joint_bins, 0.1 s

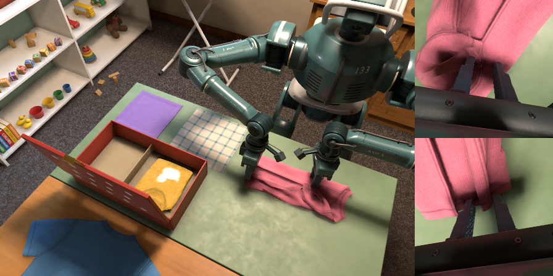R joints 101 46 -107 118 -97 76 -16, 425 -168 29, 16 -1 -99, 99 -1 16, 29. L joints 90 24 -93 117 80 -87 17, 376 37 33, 14 0 -99, -96 -24 -13, 29. Torso joints 282. Base. Camera 993 -67 946, -56 -25 -79, -40 92 -1

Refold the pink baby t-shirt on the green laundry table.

127 127 129 125 133 130 125 74 128 128 129 126 132 127 126 76 127 128 128 128
